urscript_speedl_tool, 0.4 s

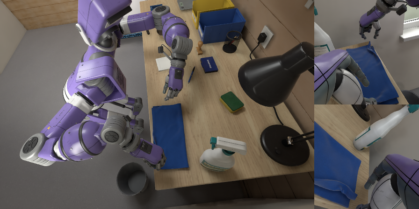R -70 608 109, 0 95 -32, 98 -6 -19, 20, tips 15 22 124, 15 71 125, 6 44 73, -10 40 66. L -19 581 405, -41 91 -11, -14 6 99, 14, tips 15 -26 124, 15 -68 125, 6 -44 74, -10 -40 66. Camera 672, -8 85 52, 100 10 0

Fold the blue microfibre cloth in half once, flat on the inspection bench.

speedl(in_tool([-0.009, 0.014, -0.030, 0.00, 0.00, 0.00]), a=5) # right
rq_move(194) # right
set_thumb([0.000, 0.000, 0.000]) # right
set_index([0.000, 0.000, 0.000]) # right
set_middle([0.000, 0.000, 0.000]) # right
set_ring([0.000, 0.000, 0.000]) # right
speedl(in_tool([0.000, 0.000, 0.000, 0.00, 0.00, 0.00]), a=5) # left
rq_move(217) # left
set_thumb([0.000, 0.000, 0.000]) # left
set_index([0.000, 0.000, 0.000]) # left
set_middle([0.000, 0.000, 0.000]) # left
set_ring([0.000, 0.000, 0.000]) # left
